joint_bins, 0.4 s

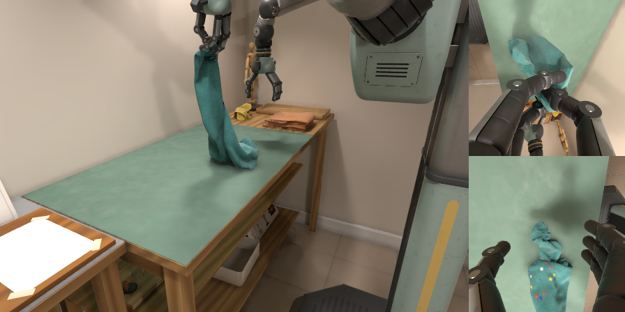R joints 125 41 -128 112 -68 19 -23, 498 -242 1017, -1 0 -100, -100 0 1, 101, tips 0 -61 145, 23 57 147, 0 57 147, -23 57 147. L joints 136 45 -104 121 -71 25 -6, 487 133 1203, 26 -25 -93, 97 7 25, 0, tips 0 1 140, 23 14 139, 0 -15 150, -23 9 141. Torso joints 755. Base. Camera 34 819 1207, 46 -81 -36, -87 -49 -1

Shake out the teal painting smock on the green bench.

91 108 135 107 140 108 131 166 128 135 128 128 124 128 128 124 128 128 124 128 128 129 128 129 129 128 128 0 128 128 128 128 128 128 128 128 128 128 128 128 128 128 128 128
